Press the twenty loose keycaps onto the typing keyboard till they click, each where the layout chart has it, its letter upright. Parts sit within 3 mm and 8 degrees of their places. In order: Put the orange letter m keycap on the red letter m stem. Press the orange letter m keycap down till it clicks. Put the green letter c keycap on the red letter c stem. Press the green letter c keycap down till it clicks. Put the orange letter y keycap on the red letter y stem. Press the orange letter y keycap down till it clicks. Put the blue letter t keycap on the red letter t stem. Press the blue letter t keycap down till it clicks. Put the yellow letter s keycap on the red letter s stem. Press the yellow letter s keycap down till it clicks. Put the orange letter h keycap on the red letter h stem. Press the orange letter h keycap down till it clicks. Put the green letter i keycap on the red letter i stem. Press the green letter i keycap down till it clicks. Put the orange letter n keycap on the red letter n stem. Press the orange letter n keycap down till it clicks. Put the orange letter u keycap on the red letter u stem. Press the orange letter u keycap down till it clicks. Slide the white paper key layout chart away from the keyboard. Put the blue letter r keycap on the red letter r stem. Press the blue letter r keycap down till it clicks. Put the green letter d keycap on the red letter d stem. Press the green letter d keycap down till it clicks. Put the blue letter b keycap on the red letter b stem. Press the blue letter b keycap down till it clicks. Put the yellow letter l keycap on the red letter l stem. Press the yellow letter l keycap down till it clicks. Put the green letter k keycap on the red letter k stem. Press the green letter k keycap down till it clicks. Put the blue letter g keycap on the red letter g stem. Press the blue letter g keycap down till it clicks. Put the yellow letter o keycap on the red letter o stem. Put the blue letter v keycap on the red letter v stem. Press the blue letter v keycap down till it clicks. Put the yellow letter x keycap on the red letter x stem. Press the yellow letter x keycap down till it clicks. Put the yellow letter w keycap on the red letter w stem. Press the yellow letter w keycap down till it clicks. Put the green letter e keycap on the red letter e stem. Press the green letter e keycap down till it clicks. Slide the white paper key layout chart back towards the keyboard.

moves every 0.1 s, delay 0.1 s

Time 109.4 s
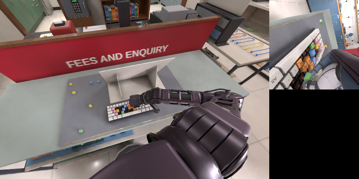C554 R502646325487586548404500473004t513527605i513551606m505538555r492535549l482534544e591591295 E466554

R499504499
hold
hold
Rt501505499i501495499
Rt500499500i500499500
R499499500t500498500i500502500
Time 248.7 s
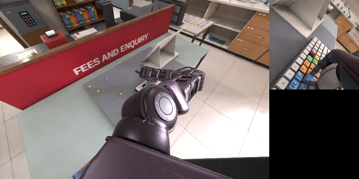C554 R535657378500600500574500568007t513525605i513552606m506538554r491535549l482534544e563585319 E428554

R494493496497500504500i500507499m500499504r500500503l500500502
R492493494494500506500t500498500i500504500m499500504r500500503l500499503
R491494493493500507500m499499505r500500503
R493497495495500505500i500499500m500500504
Rt500501500m500499503r500500502l500500501
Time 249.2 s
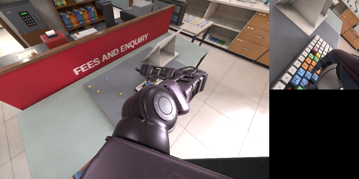C554 R531655375490599491573513567016t513520605i513559606m505537559r491534553l482533547e565584318 E428554

Rm500500502r500500502l500500501
Rl500500501
R499500499l500500501
R499507500l501500501
R500513500r500499501
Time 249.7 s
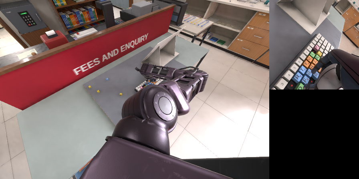C554 R531656375490599490573514567014t513520605i513558605m505536562r491534555l482533549e564585318 E428554

R499509500
R499503499l500500501
hold
Ri500502501
R498501499
R497496499500498500500e501495502
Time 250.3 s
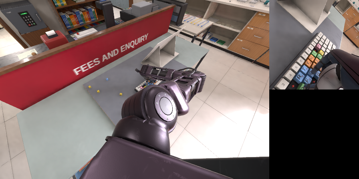C554 R531658375490599491573514567014t513520605i513557605m505536562r491533556l482533550e564586319 E428554

R492490498500495500500
R475484496500485500500
R456482494501474499500i500499500
R445488493502468499500e487489519
R440495492502466499500i500499499e481490523
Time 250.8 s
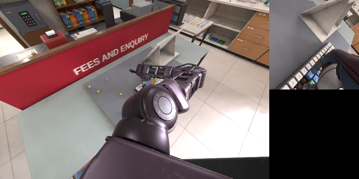C554 R515651373494599490546512588014t513520605i513558606m505536562r491533556l482533550e562581324 E428554

R437499492502467499500e475492526
R434500491502467500500e468493528
R436500491502471501500e465489528
R439499492502475501500
R448499493502480501500
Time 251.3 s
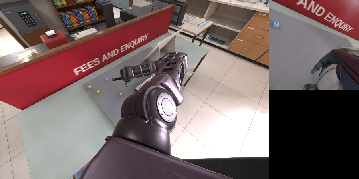C554 R482651369501600493492507599014t513520604i513558605m505537562r491533556l482533550e544575338 E428554

R457499494501484501500
R464499495501488501500
R466500496501490501500
R465501495501490501500
R462502495501490501500
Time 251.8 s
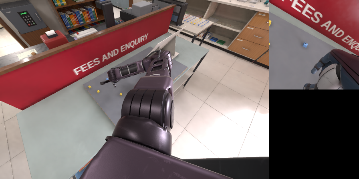C554 R462651367502600496468505595014t513520604i513558605m505537562r491533556l482533550e532582341 E428554

R456504494502491501500
R451506493502491501500
R446510492502491501500
R448513492502492502500
R462514494502495502500
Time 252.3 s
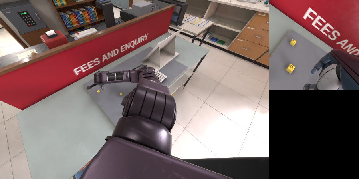C554 R435656364501600499453501588014t513520604i513558605m505537562r491533556l482533550e513600335 E428554

R481513496
R493509498
hold
hold
hold
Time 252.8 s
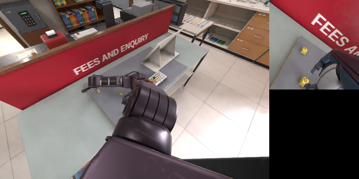C554 R430659363500600500452500587014t513520604i513558605m505537562r491533556l482533550e508603333 E428554

hold
hold
R501499499
hold
R501500499
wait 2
R500507501500499500500
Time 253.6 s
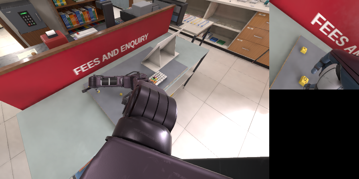C554 R430660363500600500452500588014t513520604i513558605m505537562r491533556l482533550e509603333 E428554

R500515502
R500516502
R499512502
R499507500
hold
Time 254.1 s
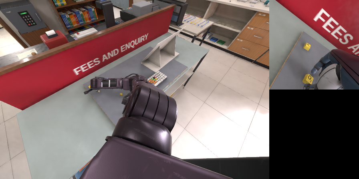C554 R430666364500600499451500587014t513520604i513558605m505537562r491533556l482533550e507606330 E428554

R501500499
hold
Rt500505500i500497500
hold
Rt500505500i500497500
Rt500505500i500496500
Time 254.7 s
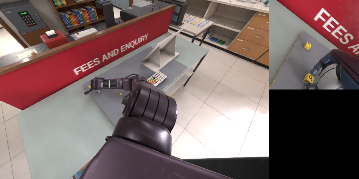C554 R430667364500600500451500587009t513524605i513555605m505537562r491533556l482533550e507606330 E428554

Rt500504500
Rt500504500i500496500
R500497500t500502499i500499499
R501489501500501500500t501506498i501494498m500500499r500501498l500500499
R505479503500503501500t500507498i501493498m500500497r500500497l500500498
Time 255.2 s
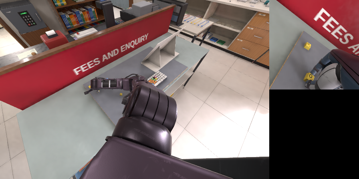C554 R430666364500600500451500587005t513528605i513553605m505537562r491533556l482533550e507605331 E428554

R518470512497511503500t500507498l501500498
R533467521494519505500m500500497r500500498l501500498e528476517
R545476524494518506500m500500497r500500498l501500498
R549487521495512504500t501507498r500500498
R546494516496506502500m500500497r500500498l500500498
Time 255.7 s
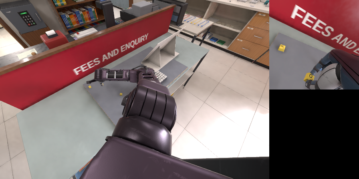C554 R446652373491599494473504596003t513528604i513552605m505537558r492534552l482533547e524593338 E428554

R540497511
R535498508498499500500
R531498506498497499500m500501499r500501498l500501499
R528499506499496499500
R524500505499496499500
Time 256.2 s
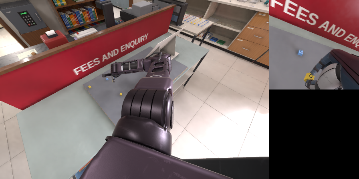C554 R466651379490599489473508596004t513529604i513552605m505537555r492534549l482534545e536577342 E428554

R523500504499496498500
R523499505500496498500
R527500507500495498500e519502491
R534500510501493498500e526509485
R542500514502491498500e530512480
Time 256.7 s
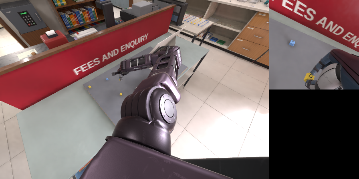C554 R480651382494599488465509593004t513529604i513552605m505538555r492534549l482534544e546574338 E428554

R547500516503490498500e528511479
R543500515503491498500e521510482
R536500513503492498500e516511484
R530500510503493499500e512512486
R530500509503494499500e510514485
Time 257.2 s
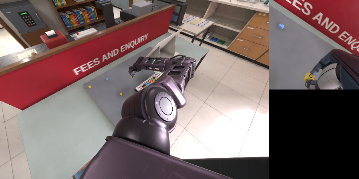C554 R502651391498600492450506587004t513529604i513552605m505538555r492534549l482534544e557580328 E428554

R530500507502494499500e508515485
R530500505502494499500e507517484
R530499504503494499500e505518484
R533500503503494499500e505514486
R536500501502494499500
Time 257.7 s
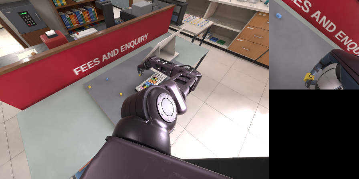C554 R519651394499600496441503581004t513529604i513552605m505538555r492534549l482534544e561589319 E428554

R541500500502494499500
R544502499502495499500
R543504497502495499500
R531507497502496499500
R517507498
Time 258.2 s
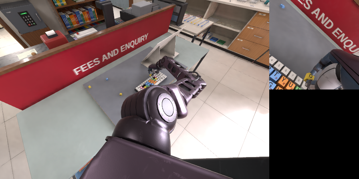C554 R541653394500600500433500575004t513529604i513552605m505538555r492534549l482534544e564591315 E428554

R506505499500499500500
hold
hold
R499499499
hold
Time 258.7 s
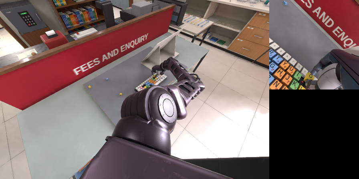C554 R544655394500600500432500574004t513529604i513552605m505538555r492534549l482534544e563592315 E428554

R499501498
R499503496
R499506497
R499508498
R498506499
hold
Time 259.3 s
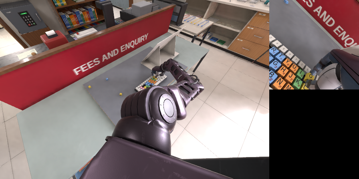C554 R545658393500600500432500574004t513529604i513552605m505538555r492534549l482534544e562593314 E428554

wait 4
R498499499
hold
hold
hold
R499498500t500503499i500497499
Rt501500500i500499500
R498498499t500498500i500502500
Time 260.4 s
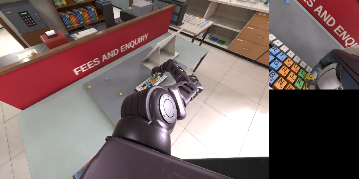C554 R544658393500600500432500574004t513528604i513553605m505538555r492534549l482534544e562593315 E428554

R499497498t500496500i500504500
R501495497498500498500t500496500i500505500
R502494496496500496500t500495500i500503500m500500501r500500501l500500501
R503493494494500494500m500499504r500499502l500499503
R505494493493500493500m500500505r500498503
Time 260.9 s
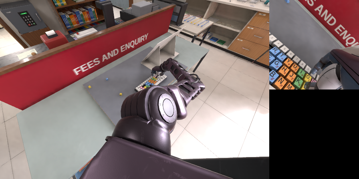C554 R545656392504600496432506573012t513523604i513558605m505538555r492534549l482534545e564590315 E428554

R503496495495500495500m500500505r500500504l500500502
Rt500499500m500499503l500500501
Rm500499503r500501503l500500501
Rr500500502l500500501
R499500499l500500501
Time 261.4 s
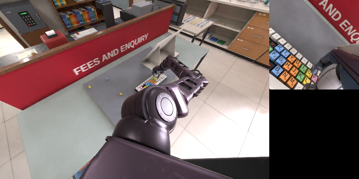C554 R547655390509599490433514573013t513521604i513558605m506536562r492534555l482534548e565588316 E428554

R499506498
R499511498l501499502
R499508499
hold
R499501499
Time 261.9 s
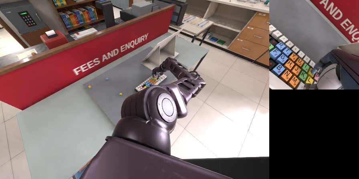C554 R547658390509599490433513573013t513521604i513557605m505536562r492534555l482533550e563589316 E428554

Ri499501500
R499499499i499502501
R496493499
R490486499e502500498
R470483501501502500500e499504498
R450484501501503501500i500499499e493508502
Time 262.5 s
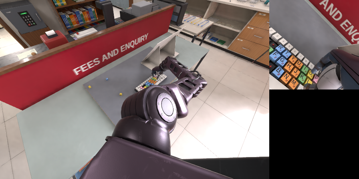C554 R544654390509599490433514573014t513521604i512559606m506536562r492534555l482533550e564590315 E428554

R438490502502503501500e486512507
R433496503502504502500e480512512
R432499503502504502500
R432499502502503502500
R432499502502502502500
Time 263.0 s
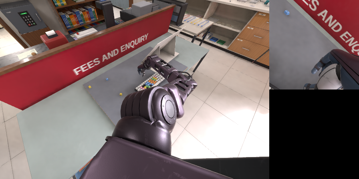C554 R510651392506600493438509578014t513521604i513558605m506536562r492534555l482533550e554595322 E428554

R432499502502502502500
R436500502502502502500
R438501502502502502500
R444502501502502502500
R449503501
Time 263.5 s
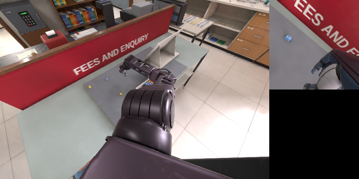C554 R475651394503600496441505581014t513521604i513558605m506536562r492534555l482533550e534600331 E428554

R451505501502501502500
R452507501
R454511501502501501500
R458513501502500501500
R471514500
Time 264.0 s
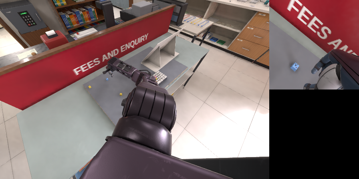C554 R449656396502600499443502582014t513521604i513558605m506536562r492534555l482533550e510604332 E428554

R485512499
R495508498
hold
R501500498
hold
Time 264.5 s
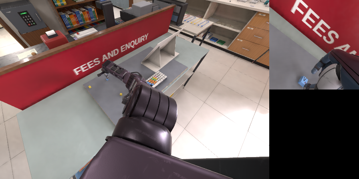C554 R443660396501600500442501582014t513521604i513558605m506536562r492534555l482533550e505605331 E428554

hold
hold
hold
R501500499
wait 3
R500506499500501501500
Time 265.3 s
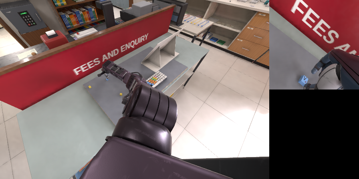C554 R444660396501600500442501582014t513521604i513558605m506536562r492534555l482533550e505605331 E428554

R499514500
R498515501
R499512501501500500500
R499506500
hold
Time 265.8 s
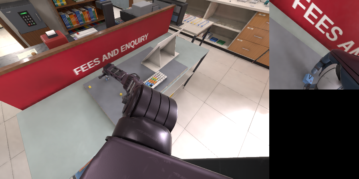C554 R443667397500600500443500582014t513521604i513558605m506536562r492534555l482533550e501606330 E428554

hold
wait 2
Rt500505500i500496500
hold
hold
Rt500504500i500496500
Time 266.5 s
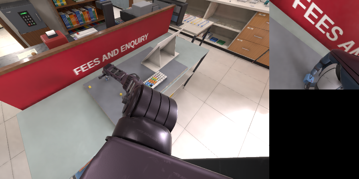C554 R443667397500600500443500582008t513525604i513554605m506536562r492534555l482533550e501606330 E428554

Rt500504500
Rt500504500i501496500
Rt500501500i500499500
Rt501505498i501495498m500500499r500500499l500500499
Rt501507498i501493498m500500497r500500497l500500498
Rt500508498i501492498
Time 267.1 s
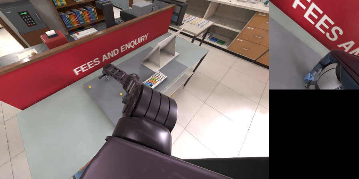C554 R443667397500600500443500582004t513528604i513552605m506536562r492534555l482533550e501606330 E428554

R501496498m500500497l501500498
R501490498m500500497r500500498l501500498
R506483498t501507498r500500498
R512475496500499500500m500500497r500500498l500500498
R521474494
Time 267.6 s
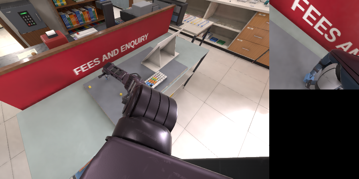C554 R445661396500600500443500582003t513528605i513551605m506537557r492533551l483533547e508605331 E428554

R530478492500499500500
R535485490499498500500m500501498r500501499l500501499
R537490489
R538494489500498500500
R540496489500498500500
